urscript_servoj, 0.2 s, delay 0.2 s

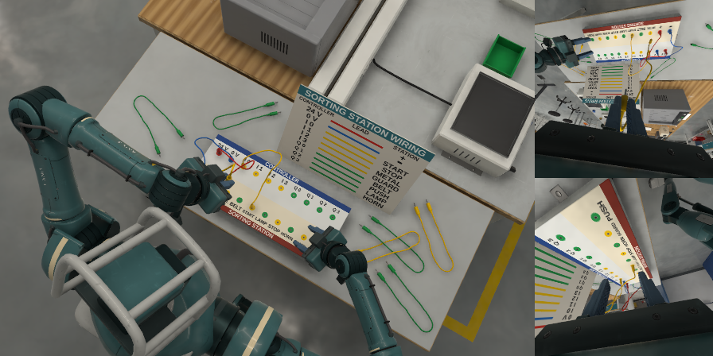R joints 45 81 -63 127 99 -47 -41, 359 -206 186, 17 62 -77, -96 26 0, 50. L joints 141 25 -87 118 112 -81 76, 323 1 504, 49 -18 -85, 36 93 0, 11. Torso joints 470. Base. Camera 109 -214 1511, 25 13 -96, 49 -87 1
servoj([0.7817, 1.4067, -1.0983, 2.2095, 1.7314, -0.8131, -0.7179]) # right
rq_move(140) # right
servoj([2.4572, 0.4276, -1.5140, 2.0593, 1.9502, -1.4101, 1.3288]) # left
rq_move(230) # left
set_torso([0.470])
set_base([0.000, 0.000, 0.0000])

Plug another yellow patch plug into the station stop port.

servoj([0.7809, 1.4066, -1.0989, 2.2096, 1.7303, -0.8115, -0.7182]) # right
servoj([2.4562, 0.2804, -1.5189, 1.9526, 1.9410, -1.3821, 1.3550]) # left
rq_move(255) # left
set_base([0.000, 0.000, -0.0001])
